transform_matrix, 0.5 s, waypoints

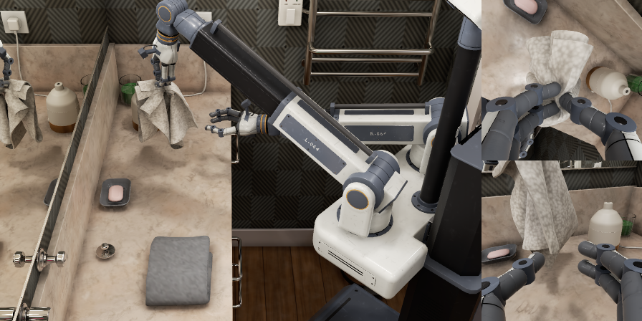R 617 188 164, 85 50 -15, 51 -86 0, 36, tips 0 -27 146, 12 26 146, -12 25 146. L 713 307 329, 24 6 -97, 95 -24 22, 0, tips 0 6 143, 12 -9 145, -12 -9 145. Camera -540 1280 1308, 53 -56 -63, -72 -70 1
right matrix: 0.127 0.506 0.853 0.617 0.079 -0.863 0.499 0.188 0.989 0.004 -0.150 0.164; gripper: 0.036; thumb: 0.000 -0.027 0.146; index: 0.012 0.026 0.146; middle: -0.012 0.025 0.146
left matrix: 0.218 0.946 0.240 0.713 0.969 -0.239 0.061 0.307 0.115 0.219 -0.969 0.329; gripper: 0.000; thumb: 0.000 0.006 0.143; index: 0.012 -0.009 0.145; middle: -0.012 -0.009 0.145

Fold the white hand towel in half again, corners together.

right matrix: 0.130 0.451 0.883 0.608 0.066 -0.893 0.446 0.187 0.989 0.000 -0.146 0.167; gripper: 0.037; index: 0.012 0.027 0.147; middle: -0.012 0.026 0.146
left matrix: 0.025 0.975 0.219 0.705 0.998 -0.037 0.052 0.315 0.059 0.217 -0.974 0.330; thumb: 0.000 -0.019 0.127; index: 0.012 0.012 0.134; middle: -0.012 0.013 0.133
